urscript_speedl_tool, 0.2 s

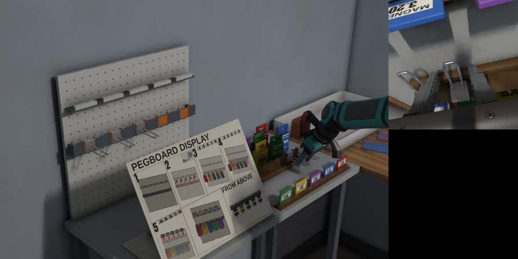R 377 811 1609, -35 87 35, -71 0 -70, 44. Camera 1672, 0 40 92, 100 0 0

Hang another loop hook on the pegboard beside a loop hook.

speedl(in_tool([0.002, 0.000, 0.007, 0.00, 0.00, 0.00]), a=5)
rq_move(153)
